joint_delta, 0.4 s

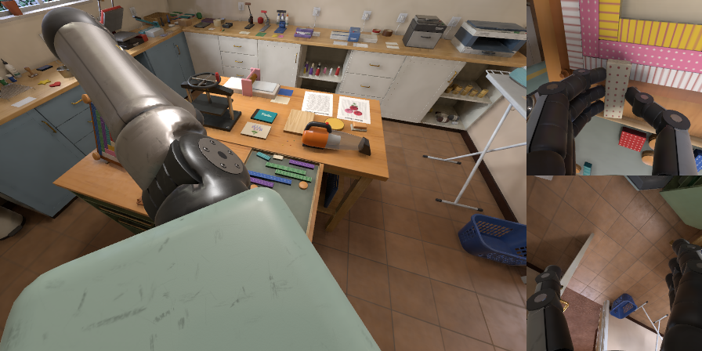R joints -3 135 20 123 -72 44 50, 390 -357 443, 0 0 -100, 0 100 0, 126, tips 0 -75 145, 23 74 147, 0 74 147, -23 74 147. L joints 45 118 -106 110 -42 11 -52, 48 580 70, -16 -19 -97, 63 74 -25, 21, tips 0 21 145, 23 -17 146, 0 -17 146, -23 -18 146. Torso joints 867. Base. Head 64 52. Camera 84 68 728, 27 55 -79, 90 -44 0

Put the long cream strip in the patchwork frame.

L468455405291562661393485t500490496i500506498m500505499r500505499 B500500500 E500500
